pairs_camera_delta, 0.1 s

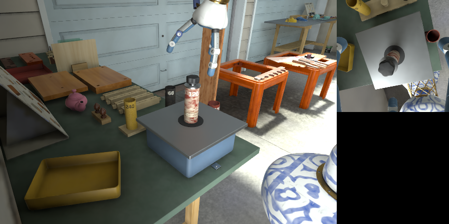R 83 -159 638, -23 76 61, 96 27 1, 142, tips 0 -81 147, 70 40 147, -70 40 147. Camera 357, 0 -88 -47

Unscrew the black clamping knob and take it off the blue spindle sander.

position x=-3 y=+12 z=-2 rotation rx=-2.9 ry=-3.1 rz=-6.9 grip=-19 thumb thumb_x=+0 thumb_y=+11 thumb_z=+0 index index_x=-10 index_y=-6 index_z=+0 middle middle_x=+10 middle_y=-6 middle_z=+0
